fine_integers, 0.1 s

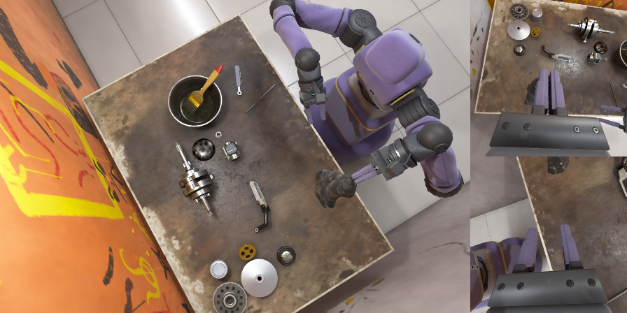R 378 16 180, 17 77 -62, 98 -22 -1, 30. L 438 215 371, 81 -3 -58, -3 -100 0, 2. Camera 729 160 1185, -8 -16 -98, -86 51 -1
37757,1626,18030,-18940,-15046,-9073,2968,43783,21482,37116,27760,-452,14320,189

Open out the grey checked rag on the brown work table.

37965,1519,17838,-18378,-15116,-9036,2968,43990,20838,37164,26720,-845,15851,475
